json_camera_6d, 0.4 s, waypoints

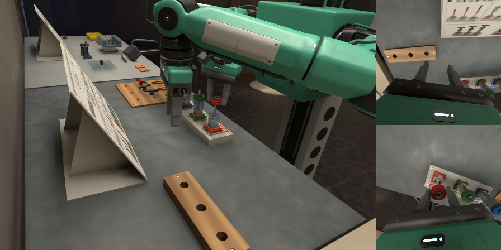R 92 -81 829, -7 88 48, -85 -30 43, 40. L -33 -23 599, -7 88 48, -22 -48 85, 49. Base. Camera 453, 7 -88 -48
{"right": {"position": [0.092, -0.081, 0.829], "rotation": [-0.522, 0.375, -0.766, -0.850, -0.305, 0.430], "gripper": 0.040}, "left": {"position": [-0.033, -0.023, 0.599], "rotation": [-0.972, 0.045, -0.231, -0.224, -0.480, 0.848], "gripper": 0.049}, "base": [0.000, 0.000, 0.000]}

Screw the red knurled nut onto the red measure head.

{"right": {"position": [0.089, -0.081, 0.829], "rotation": [-0.522, 0.375, -0.766, -0.850, -0.305, 0.430], "gripper": 0.031}, "left": {"position": [-0.034, -0.023, 0.599], "rotation": [-0.969, 0.047, -0.242, -0.234, -0.482, 0.844], "gripper": 0.049}, "base": [0.000, 0.000, 0.000]}
